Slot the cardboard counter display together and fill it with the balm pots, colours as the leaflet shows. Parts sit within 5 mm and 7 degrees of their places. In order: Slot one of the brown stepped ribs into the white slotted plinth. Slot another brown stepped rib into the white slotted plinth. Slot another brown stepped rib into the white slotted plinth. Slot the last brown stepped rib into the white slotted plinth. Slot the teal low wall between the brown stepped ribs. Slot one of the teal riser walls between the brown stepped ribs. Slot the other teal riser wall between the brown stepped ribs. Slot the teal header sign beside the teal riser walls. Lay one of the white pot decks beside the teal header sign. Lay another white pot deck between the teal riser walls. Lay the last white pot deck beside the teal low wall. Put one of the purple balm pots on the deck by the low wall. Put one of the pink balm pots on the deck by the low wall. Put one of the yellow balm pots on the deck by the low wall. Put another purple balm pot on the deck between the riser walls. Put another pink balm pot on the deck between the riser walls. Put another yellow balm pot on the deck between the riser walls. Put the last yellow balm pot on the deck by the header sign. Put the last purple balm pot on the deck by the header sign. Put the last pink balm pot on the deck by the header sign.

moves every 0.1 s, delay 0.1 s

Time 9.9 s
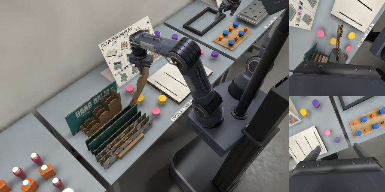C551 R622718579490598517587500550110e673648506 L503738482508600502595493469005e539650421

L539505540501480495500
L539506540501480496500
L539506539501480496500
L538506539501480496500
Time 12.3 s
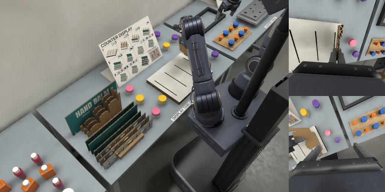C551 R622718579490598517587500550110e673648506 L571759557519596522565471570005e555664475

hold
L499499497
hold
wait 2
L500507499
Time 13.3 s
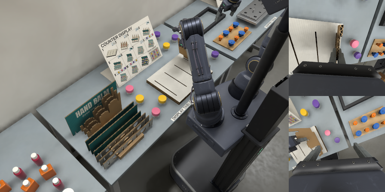C551 R622718579490598517587500550110e673648506 L571764557519596521565471570005e554666477

L499504497
L498502496
L498500496499500501500
L503498502494500506500
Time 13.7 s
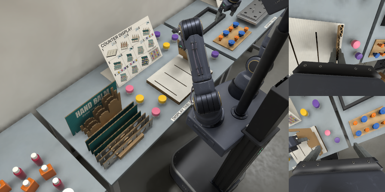C551 R622718579490598517587500550110e673648506 L570766556519596521565471570005e554667477

L509498508488500511500
L514501512485500514500
L513504513486500513500
L509511508492500508500
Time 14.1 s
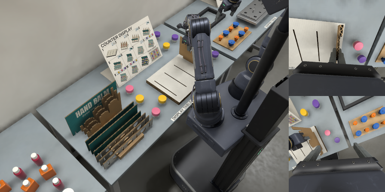C551 R622718579490598517587500550110e673648506 L575766560502600502568497574005e568674488

L503513503
L501511499
hold
hold
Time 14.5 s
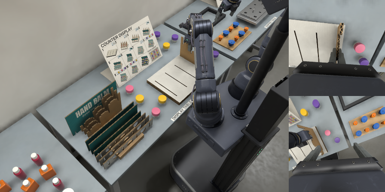C551 R622718579490598517587500550110e673648506 L575768562500600499568500574005e570678490

hold
L501495497
L501485497501500500500
L499477498
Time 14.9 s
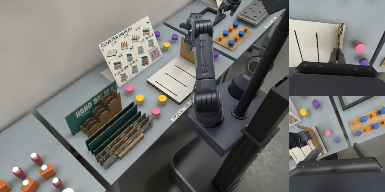C551 R622719580490598517587500550110e673648506 L576766562500600500568500574005e570676489

L498478497501500498500
L496486495505500496500
L494493491510500494500
L493496489513500492500
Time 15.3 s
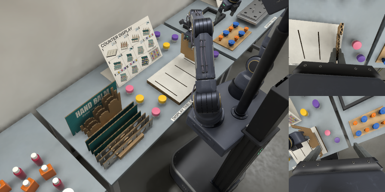C551 R622718580490598517587500550110e673648506 L574760560505600507568492573005e566670484

L493496488514500492500
L494496489512499493500
L496497491510499495500
L498498495505500497500
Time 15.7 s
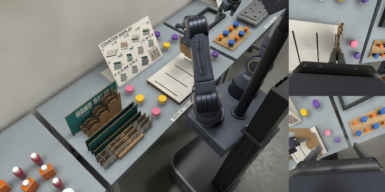C551 R622718579490598517587500550110e673648506 L572759556514596524565473571005e558663474

hold
hold
hold
L500507498
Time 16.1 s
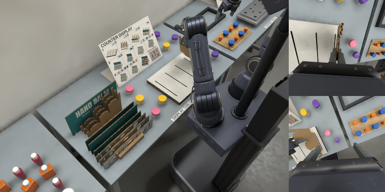C551 R622718580490598517587500550110e673648506 L572759556515596525565471570005e557662474

R500499498 L500514498
L500516498
L499510499501500500500
L499506498
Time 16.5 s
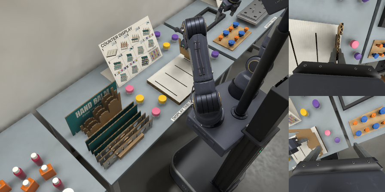C551 R622718579490598517587500550110e673648506 L572764556515596525565471570005e557664476

L499504497
L498502496
L497501496499500501500
L502498502494500506500
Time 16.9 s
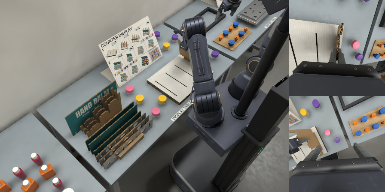C551 R622718579490598517587500550110e673648506 L571766555515596525565471570005e557664476

L509498508488500511500
L514500513485500515500
L513504513487500514500
L509512508492500509500
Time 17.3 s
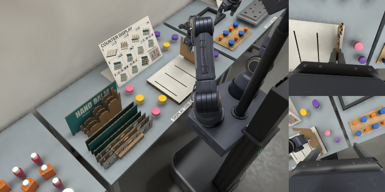C551 R622719580490598517587500550110e673648506 L576766560497600507568497573005e571672486

L504515503
L500510499
hold
hold
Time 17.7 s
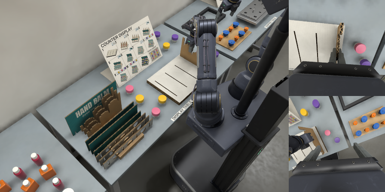C551 R622718579490598517587500550110e673648506 L577769561495600504568500573005e573675489

hold
L500503498500500500512
hold
hold
hold
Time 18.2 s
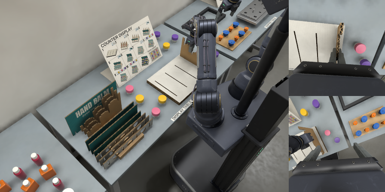C551 R622718579490598517587500550110e673648506 L577770561495600504568501573006e573675489

hold
hold
L500490499
L500475499
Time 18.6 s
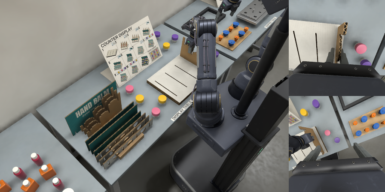C551 R622718579490598517587500550110e673648506 L577770561495600504568501573017e573675489

L500461499
L499455498
L491459492500503500500
L476471482500508500500
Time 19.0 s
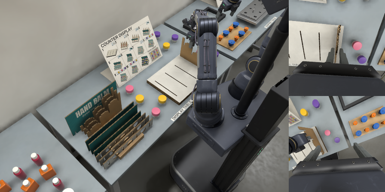C551 R622718579490598517587500550110e673648506 L576755561495600505568500573017e572668483

L462484473499511500497
L455493468499513500500
L454498466499514500500
L454499465499515500500
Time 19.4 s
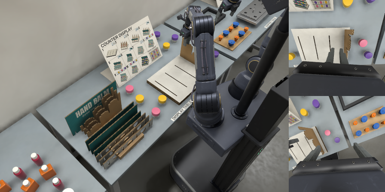C551 R622718579490598517587500550110e673648506 L561749550496600505579501561017e561660472

L454499464499515500500
L455499464499515500500
L456499463499514500500
L456499462499514500500
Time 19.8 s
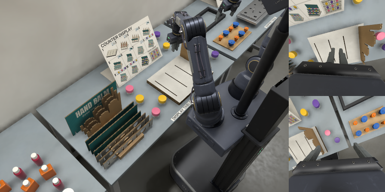C551 R622718579490598517587500550110e673648506 L542749535497600504591501542014e550656460

L457499460499515500500
L459500461499515500500
L458500460499515500500
L459499459499515500500
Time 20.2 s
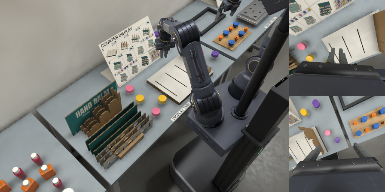C551 R622718579490598517587500550110e673648506 L524749519498600504598501522014e541654447

L461499459499515501500
L461499457499515501500
L461499456499515500500
L463499456499515500500
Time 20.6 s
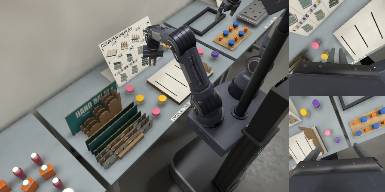C551 R622718579490598517587500550110e673648506 L508749502499600503600501500014e537653435

L464500456499515500500
L464499454499515500500
L465499453499515500500
L467499454499515501500
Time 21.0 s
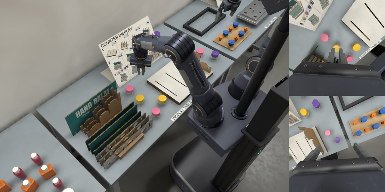C551 R622718579490598517587500550110e673648506 L491749481500600502597501476014e535653426

L467500453499515501500
L468499453499515500500
L469499452499515500500
L470499451499515500500
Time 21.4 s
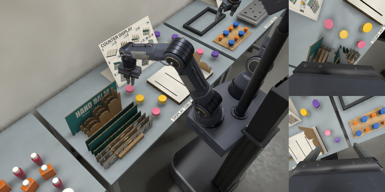C551 R622718579490598517587500550110e673648506 L478749461500600501590500456014e533653420

L471499450500515500500
L471499450500515500500
L475500455499513501500
L479500462499511501500
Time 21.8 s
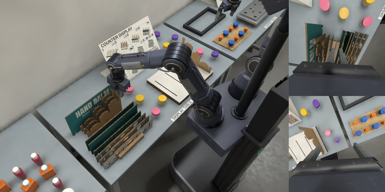C551 R622718579490598517587500550110e673648506 L467749443501600501580500440014e531655415

L487499475499507500500
L494499488
L500499498500501501500
L501499500
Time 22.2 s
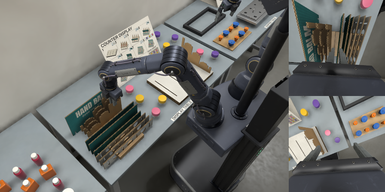C551 R622718579490598517587500550110e673648506 L462749435501600500575499433014e530656414

hold
hold
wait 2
L502500501
hold
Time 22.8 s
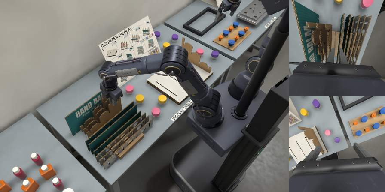C551 R622718579490598517587500550110e673648506 L462749435500600500575500433014e530656414

hold
L501499500
hold
L500500501
L491504508
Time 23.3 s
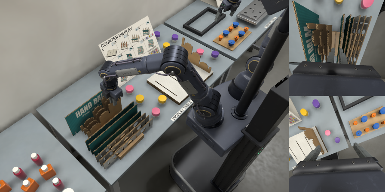C551 R622718579490598517587500550110e673648506 L462749435500600500575500433014e530656414

L483509516
L483518516
L490525509
L496530503500500500500
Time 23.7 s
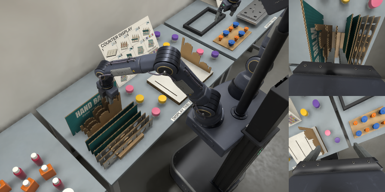C551 R622718579490598517587500550110e673648506 L456756441500600500574500433014e522661419

L500530500
L501528499
L501523499500500500486
L501515499
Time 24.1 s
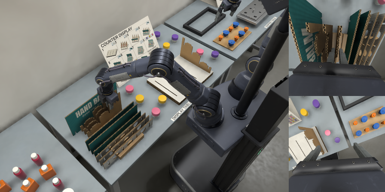C551 R622718579490598517587500550110e673648506 L455768441501600500574499433014e517665421

L501505500
hold
hold
hold
hold
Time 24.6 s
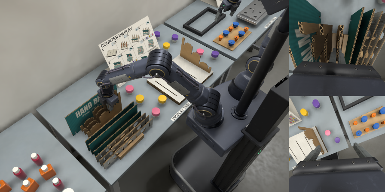C551 R622718579490598517587500550110e673648506 L456770441501600500574500433005e516666421

hold
L501487499
L501473499
L501460499
L502454500
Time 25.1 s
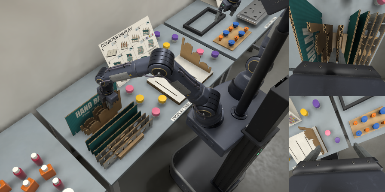C551 R622718579490598517587500550110e673648506 L456760441500600500574500433005e520662419

L503450502
L507451504500499500500
L517460509500494499500
L527471516500489497500
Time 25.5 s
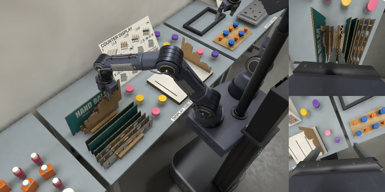C551 R622718579490598517587500550110e673648506 L458741443500600500577500436005e528657417

L538483523500485496500
L544492527500483496500
L548497530500482496500
L548499532500481496500
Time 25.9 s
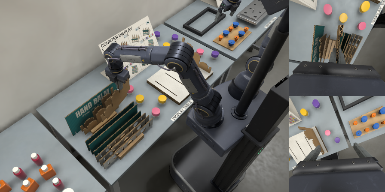C551 R622718579490598517587500550110e673648506 L475737454505600501589496455005e536652416

L547501532501481496500
L545502533501481495500
L543503533500481495500
L543504534500481495500
